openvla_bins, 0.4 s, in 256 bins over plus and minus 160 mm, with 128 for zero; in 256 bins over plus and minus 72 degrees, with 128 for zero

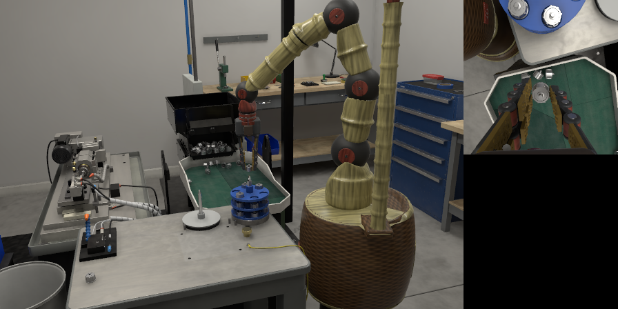R 66 37 1639, 4 95 32, -100 5 -1, 26. Base. Camera 690, -4 -95 -31

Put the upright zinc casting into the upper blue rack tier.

145 119 55 128 115 124 0 128 128 128
